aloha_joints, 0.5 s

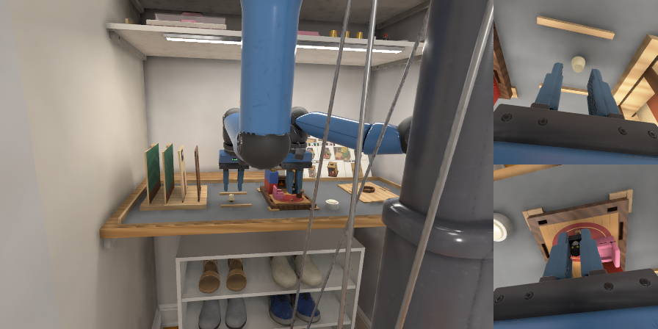R joints -41 7 93 0 -101 42, 386 45 69, 0 -1 -100, 2 100 -1, 17. L joints 3 -5 106 0 -91 -4, 443 237 64, 18 1 -98, 1 100 1, 36. Torso joints 841. Base. Camera -384 322 328, 96 -15 -22, -15 -99 2
[0.057, -0.090, 1.853, 0.001, -1.583, -0.063, 0.38, -0.709, 0.131, 1.625, -0.009, -1.764, 0.729, 0.18, 0.841, 0.000, 0.000, 0.000]

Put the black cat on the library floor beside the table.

[0.057, -0.090, 1.852, 0.002, -1.583, -0.064, 0.38, -0.706, 0.134, 1.576, -0.004, -1.713, 0.727, 0.14, 0.841, 0.000, 0.000, 0.000]
